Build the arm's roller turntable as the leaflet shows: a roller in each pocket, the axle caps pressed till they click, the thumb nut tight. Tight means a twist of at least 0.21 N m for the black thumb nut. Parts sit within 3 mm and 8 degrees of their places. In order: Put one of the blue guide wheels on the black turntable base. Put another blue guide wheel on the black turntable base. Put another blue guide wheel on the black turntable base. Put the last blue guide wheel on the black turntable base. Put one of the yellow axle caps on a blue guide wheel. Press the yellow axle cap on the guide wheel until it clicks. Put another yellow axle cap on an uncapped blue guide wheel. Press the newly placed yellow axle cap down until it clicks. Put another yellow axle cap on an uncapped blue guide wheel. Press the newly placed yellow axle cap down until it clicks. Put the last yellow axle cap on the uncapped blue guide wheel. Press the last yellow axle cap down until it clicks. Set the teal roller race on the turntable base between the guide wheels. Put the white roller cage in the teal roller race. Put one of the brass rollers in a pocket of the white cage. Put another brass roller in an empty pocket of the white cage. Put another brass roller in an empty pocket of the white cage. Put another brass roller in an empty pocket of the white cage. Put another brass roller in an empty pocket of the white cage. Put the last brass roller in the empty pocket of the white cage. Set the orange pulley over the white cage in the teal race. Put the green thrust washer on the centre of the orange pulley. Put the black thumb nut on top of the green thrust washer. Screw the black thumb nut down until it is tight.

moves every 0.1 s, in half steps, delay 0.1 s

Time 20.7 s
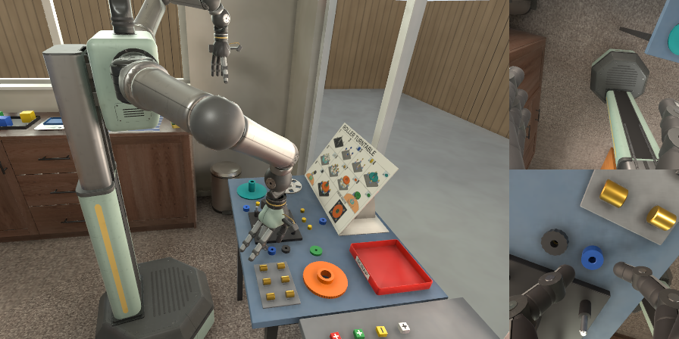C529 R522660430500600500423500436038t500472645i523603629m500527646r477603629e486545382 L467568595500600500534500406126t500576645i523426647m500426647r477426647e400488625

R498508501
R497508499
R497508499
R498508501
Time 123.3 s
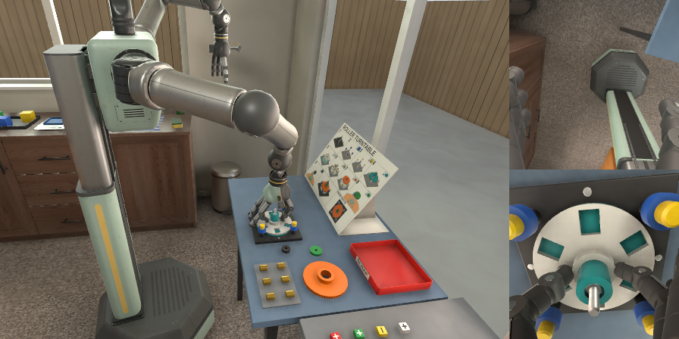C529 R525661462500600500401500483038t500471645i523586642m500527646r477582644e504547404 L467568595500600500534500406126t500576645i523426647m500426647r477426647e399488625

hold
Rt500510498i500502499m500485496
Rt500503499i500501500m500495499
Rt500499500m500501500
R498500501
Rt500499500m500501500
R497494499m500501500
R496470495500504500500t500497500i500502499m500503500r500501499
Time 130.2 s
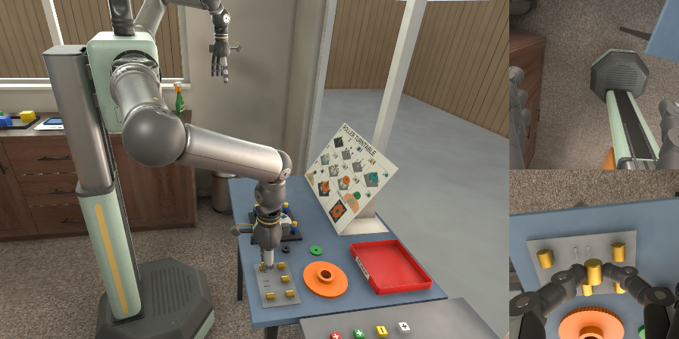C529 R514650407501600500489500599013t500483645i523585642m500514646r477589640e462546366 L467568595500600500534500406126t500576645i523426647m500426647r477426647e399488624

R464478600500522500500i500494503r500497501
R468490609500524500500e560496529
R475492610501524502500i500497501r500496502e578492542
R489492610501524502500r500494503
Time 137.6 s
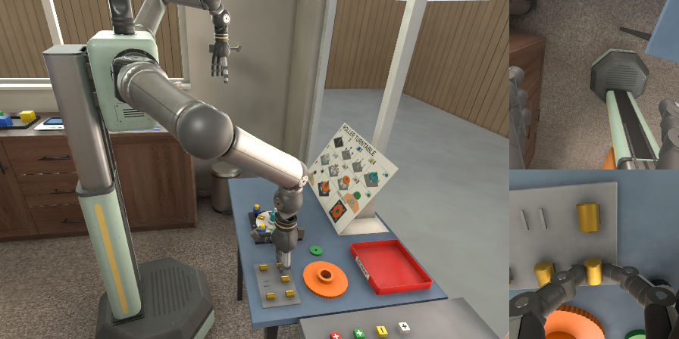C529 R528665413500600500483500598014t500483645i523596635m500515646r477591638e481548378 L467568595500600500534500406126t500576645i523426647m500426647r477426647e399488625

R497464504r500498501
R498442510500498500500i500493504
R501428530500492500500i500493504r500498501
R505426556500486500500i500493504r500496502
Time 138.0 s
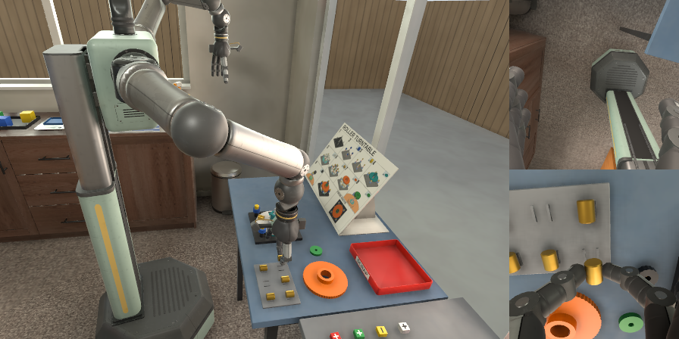C529 R529654416500600500480500598013t500483645i523587641m500514646r477589640e479545376 L467568595500600500534500406126t500576645i523426647m500426647r477426647e399488625

R508442576500480500500i500493504r500495503
R509462593500476500500
R511476601498474501500i500496502r500495502e563486556
R511482601498474501500e565484566
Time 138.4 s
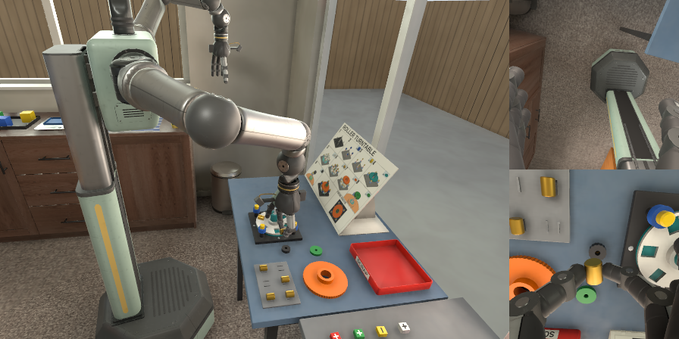C529 R531645435500600500463500593013t500483645i523580644m500514646r477584643e488543384 L467568595500600500534500406126t500576645i523426647m500426647r477426647e400488625

R508484600501474502500
R507486599503474501500i500499500r500496502
R507496599502474499500
R508510594500474500500
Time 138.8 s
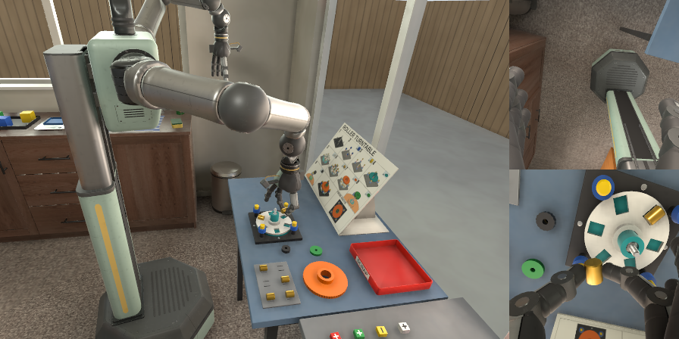C529 R533643457500600500445500584013t500483645i523578645m500514646r477579645e500541398 L467568595500600500534500406126t500576645i523426647m500426647r477426647e399488625

R508538576500480500500
R505564557502486499500
R500568529502492499500
R499554507e510524526
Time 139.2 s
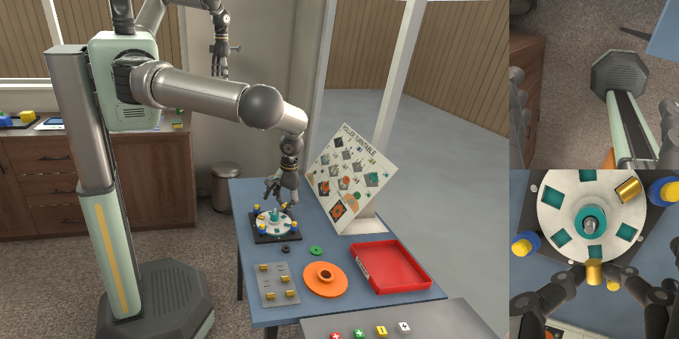C529 R534655470499600500436500577013t500483645i523579645m500515646r477578645e507547411 L467568595500600500534500406126t500576645i523426647m500426647r477426647e399488625

R498528496
R496508497
hold
hold
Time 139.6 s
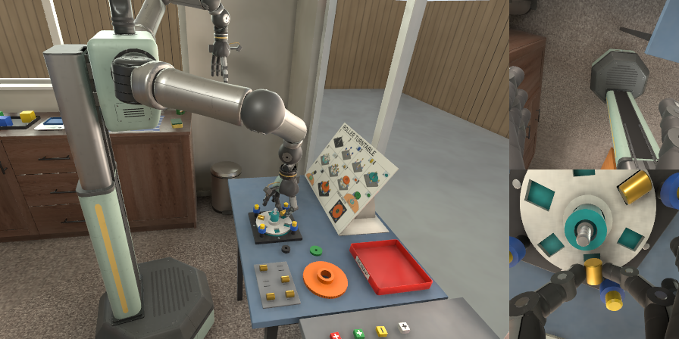C529 R534659470500600501436499577013t500483645i523579645m500515646r477577645e507549412 L467568595500600500534500406126t500576645i523426647m500426647r477426647e399488625

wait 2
R499498498
hold
R499498498
hold
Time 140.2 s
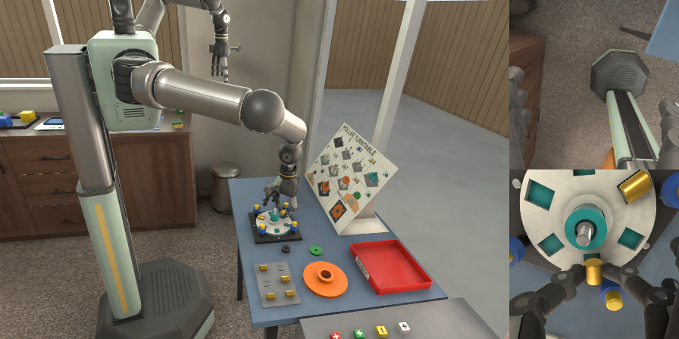C529 R535658470500600501436499577013t500483645i523579645m500515646r477577645e507549412 L467568595500600500534500406126t500576645i523426647m500426647r477426647e399488625

hold
R499504498
R498510496
R497510499499498498500
R497506499
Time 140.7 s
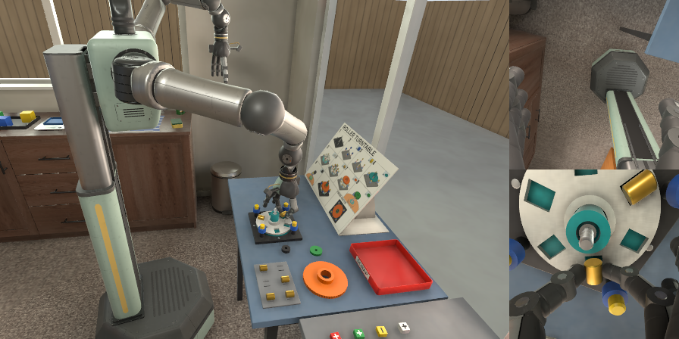C529 R535660470500600500436500576013t500483645i523579645m500515646r477577645e507550412 L467568595500600500534500406126t500576645i523426647m500426647r477426647e399488625

hold
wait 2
Rt500503499m500495498
Rt500499500m500499500
Rm500501500
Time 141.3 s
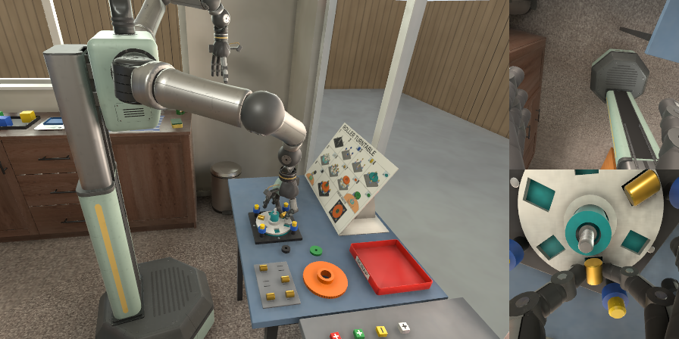C529 R535661470501600500435500576014t500484645i523579645m500515646r477577645e507550412 L467568595500600500534500406126t500576645i523426647m500426647r477426647e399488625

Rt500499500
Rt500499500m500501500
Rt500498500m500501500
R498498501t500494500m500505500
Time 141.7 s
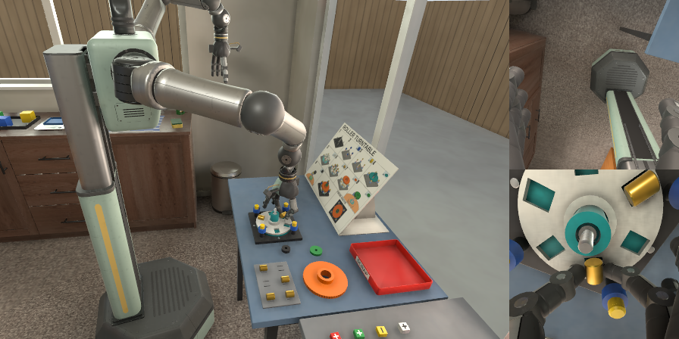C529 R535661470501600500435500576016t500483645i523579645m500516646r477577645e507550412 L467568595500600500534500406126t500576645i523426647m500426647r477426647e399488625

R497490499t500493500m500506500
R498464496
R499438489500502500500t500498500i500511494m500502500r500511494
R496428464500508500500i500516491r500514492
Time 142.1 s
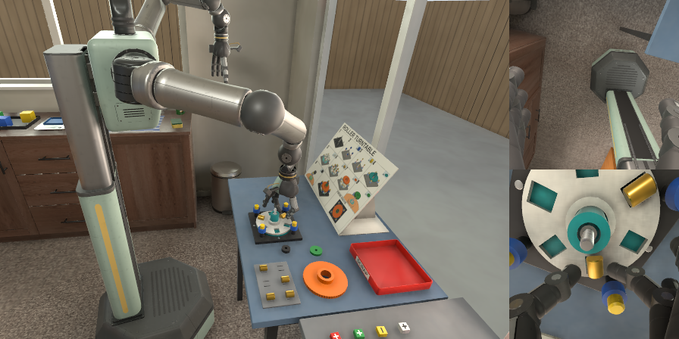C529 R535656469501600500435500576027t500477645i523579645m500521646r477578645e506546410 L467568595500600500534500406126t500576645i523426647m500426647r477426647e399488625

R493434435500514500500i500516490r500514492
R492458410501520502500i500514490r500513491
R493486397501522502500i500509493r500511492
R492502391498522501500i500507495r500509493e450498433
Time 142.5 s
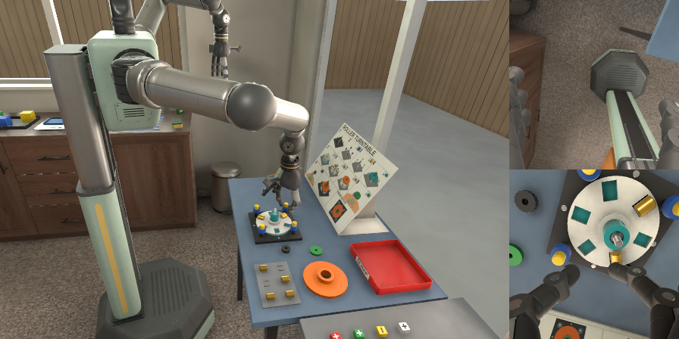C529 R533644454500600501445499584027t500477645i523597633m500521646r477594636e497543394 L467568595500600500534500406126t500576645i523426647m500426647r477426647e399488625

R490506392498522501500r500506495e451498439
R491506393500522500500e447502441
R491506393500524500500
R490508392498524501500
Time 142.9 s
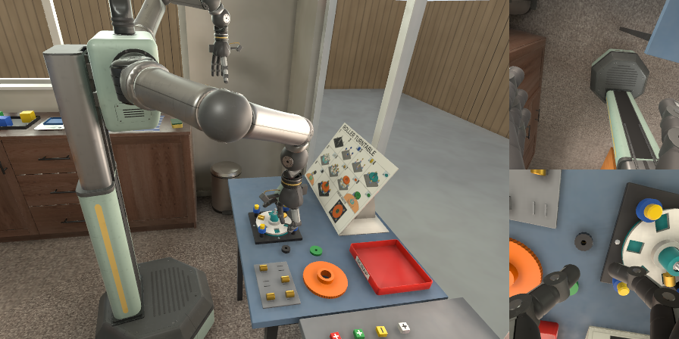C529 R532646430500600501460499592027t500477645i523602629m500521646r477602630e484543380 L467568595500600500534500406126t500576645i523426647m500426647r477426647e399488625

R490510392497522499500
R490520396499522498500
R491532407500520500500
R494542436500512500500
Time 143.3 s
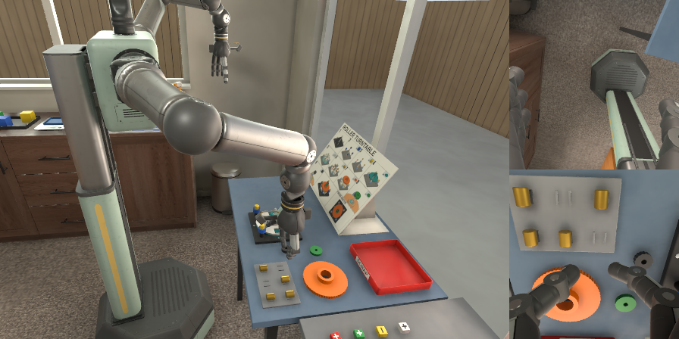C529 R530650407500600501477499597027t500477645i523602629m500521646r477602629e473545372 L467568595500600500534500406126t500576645i523426647m500426647r477426647e399488625

R496544469497506499500
R497528490
hold
hold
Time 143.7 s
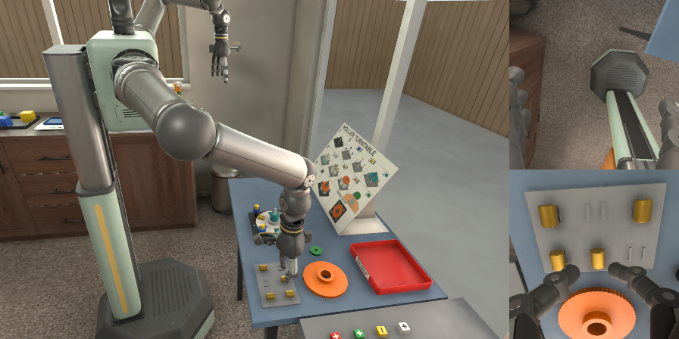C529 R530658400500600500481500598027t500477645i523602629m500521646r477602629e474546372 L468568595500600500534500406126t500576645i523426647m500426647r477426647e400488625

hold
hold
hold
R499498503
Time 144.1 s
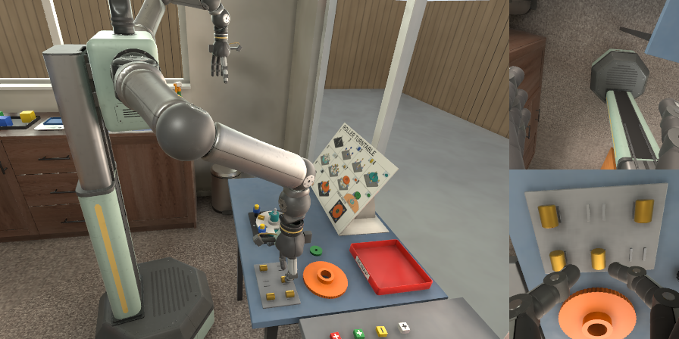C529 R530658400500600500481500598027t500477645i523602629m500521646r477602629e474546372 L467568595500600500534500406126t500576645i523426647m500426647r477426647e399488625

R497498504
hold
hold
hold
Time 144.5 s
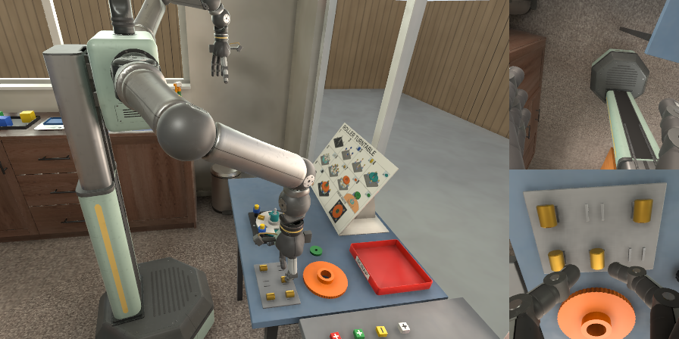C529 R530658400500600500481500598027t500477645i523602629m500521646r477602629e474546372 L467568595500600500534500406126t500576645i523426647m500426647r477426647e400488625

R499514507500502500500
R501532511500504500500
R501538506
R499534503
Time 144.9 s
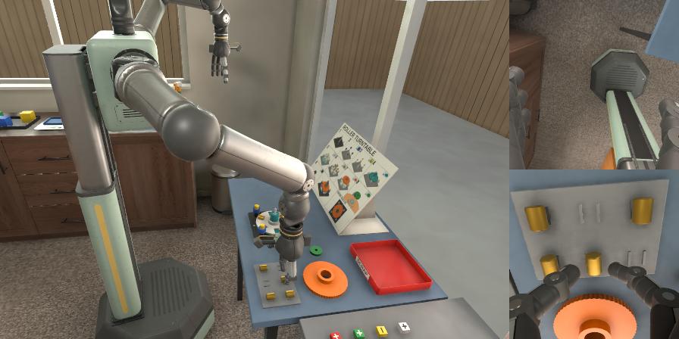C529 R531663401500600500482500598027t500477645i523602629m500521646r477602629e477548375 L467568595500600500534500406126t500576645i523426647m500426647r477426647e399488625

R496518502
hold
Rt500502500m500498500
Rt500505499i500497503m500493498r500496504
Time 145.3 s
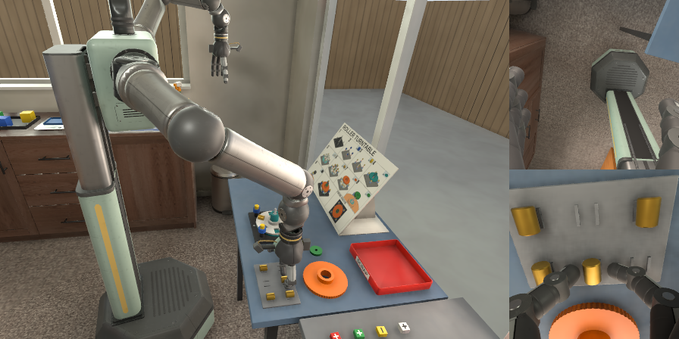C529 R530666402500600500482500598026t500477644i523602629m500521646r477602629e478548375 L467568595500600500534500406126t500576645i523426647m500426647r477426647e399488625

Rt500506499i500494505m500492498r500494505
R496500500t500506499i500494505m500492498r500494505
R496496500t500506499i500494505m500494499r500494505
Rt500505499i500494505m500495499r500494505
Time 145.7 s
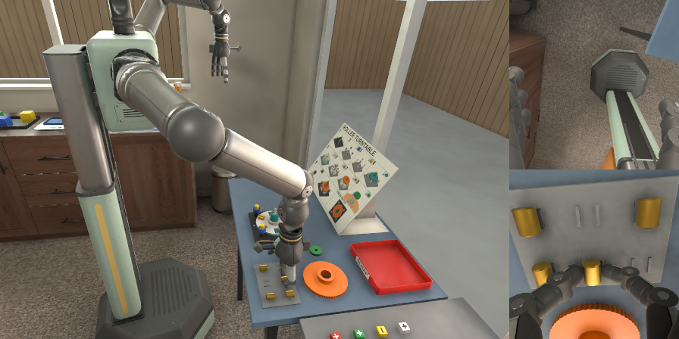C529 R530666401500600500482500598015t500481644i523597634m500514644r477596634e477548375 L467568595500600500534500406126t500576645i523426647m500426647r477426647e400488625

Rt500505499i500494505m500494499r500493505
Rt500505499i500494504
Rm500493498
Rt500505499r500496503
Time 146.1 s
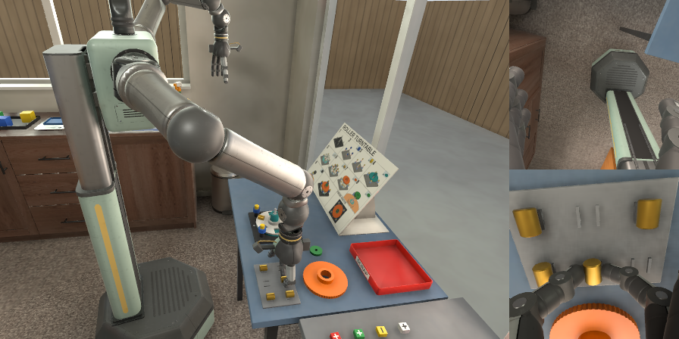C529 R530666401500600500482500598014t500482644i523587641m500514645r477589640e477548375 L467568595500600500534500406126t500576645i523426647m500426647r477426647e399488625

Rm500492497r500495503
R498494501t500506498i500503498r500496502
R496486502r500499500
R493464508500494500500r500499501
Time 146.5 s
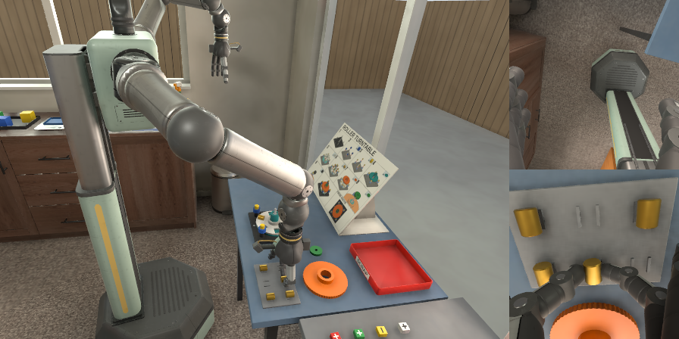C529 R530664401500600500482500598013t500482644i523585643m500514645r477585642e477548374 L467568595500600500534500406126t500576645i523426647m500426647r477426647e399488625

R489448519500486500500r500496502
R485456529500474500500r500497501
R481472538500466500500r500501499
R478484542500462500500r500499500
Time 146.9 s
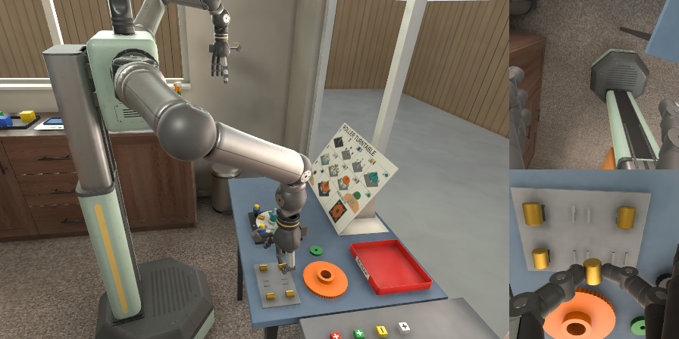C529 R527656407500600500465500594013t500483644i523585642m500514645r477582643e474546372 L467568595500600500534500406126t500576645i523426647m500426647r477426647e399488625

R478490542500462500500r500497501e511492504
R476492543501462502500
R476490543501462502500m500491497r500496502
R476490543500462500500
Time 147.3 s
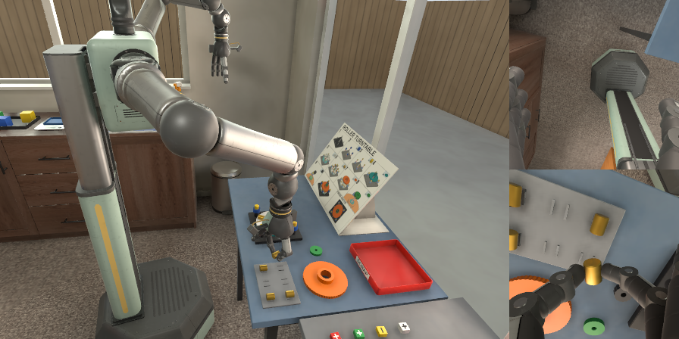C529 R522654416500600500439500580013t500483644i523586642m500514645r477579644e475545373 L467568595500600500534500406126t500576645i523426647m500426647r477426647e400488625

R478490542500462500500
R481492543500462500500
R485492543500462500500
R490490543501460502500
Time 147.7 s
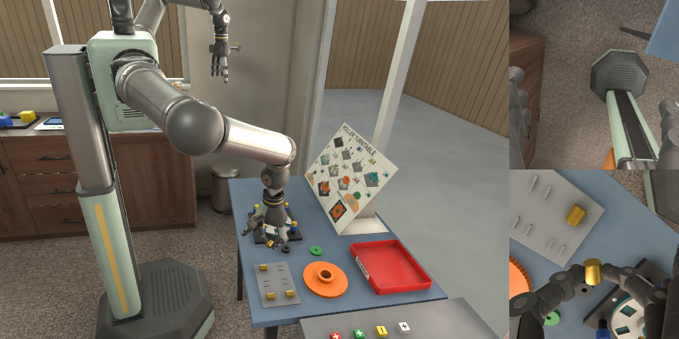C529 R519653425500600500419500559013t500482644i523586642m500513645r477578645e478545375 L467568595500600500534500406126t500576645i523426647m500426647r477426647e400488625

R496490542501462502500
R505492542500462500500
R512492543502462499500
R515492541502462499500e537488531
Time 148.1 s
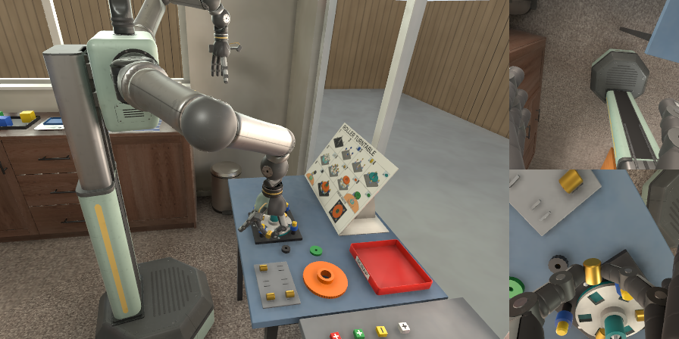C529 R520651434500600500405500532013t500482644i523586642m500513645r477578645e484544380 L467568595500600500534500406126t500576645i523426647m500426647r477426647e400488625

R518490542500462500500e541488538
R520490541500462500500
R518494542500462500500
R518502542500462500500
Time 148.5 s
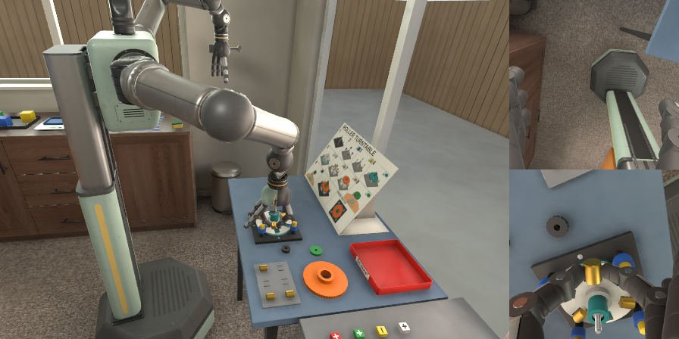C529 R524650444500600500400500503013t500482644i523586642m500513645r477578645e492542388 L467568595500600500534500406126t500576645i523426647m500426647r477426647e399488625

R516514539500464500500
R511534528500474500500
R504546513501486497500
R500532504
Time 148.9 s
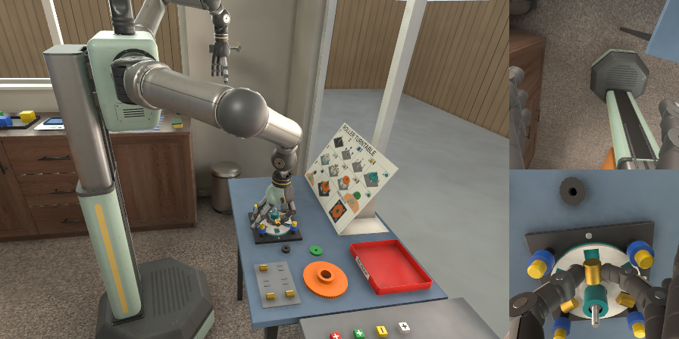C529 R527657450500600500401500483013t500482644i523586642m500513645r477578645e498545395 L467568595500600500534500406126t500576645i523426647m500426647r477426647e399488625

R498510501
R498498501500500500500
hold
R498498501
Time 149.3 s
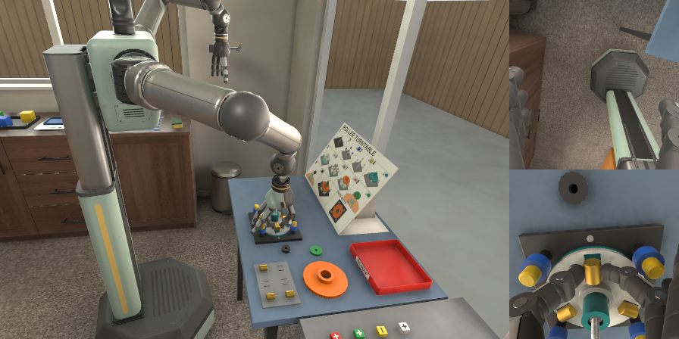C529 R527658450500600500401500483013t500482644i523586642m500513645r477578645e498546395 L467568595500600500534500406126t500576645i523426647m500426647r477426647e399488625

R498502501
R497506499
R497508499
R498506501500502500500
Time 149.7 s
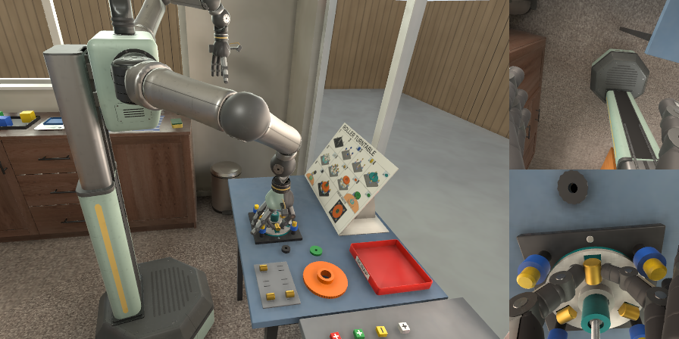C529 R527660450500600500401500483013t500482644i523586642m500513645r477578645e498546396 L467568595500600500534500406126t500576645i523426647m500426647r477426647e399488625

R498504501
R498504501
hold
hold
